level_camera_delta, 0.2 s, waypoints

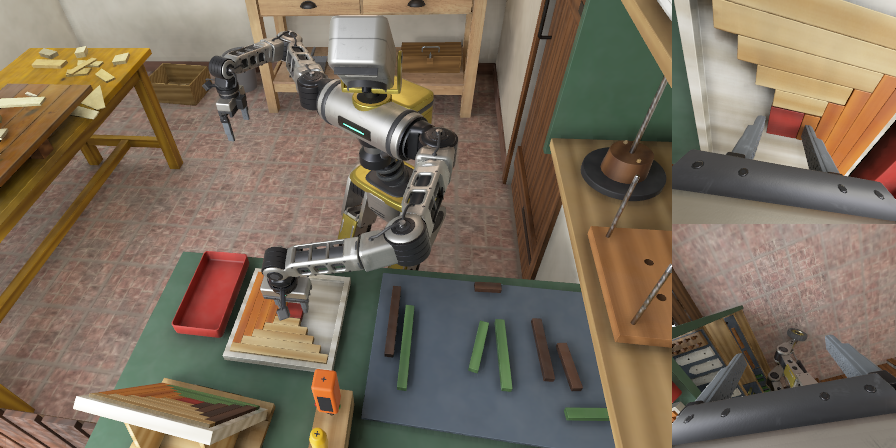R -393 874 1299, 0 100 0, 27 0 96, 110. L -192 1005 678, 2 99 12, -98 0 18, 52. Base. Camera 1049, -6 72 69, 100 8 0

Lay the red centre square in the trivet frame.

R500500500 L500488500500500500500
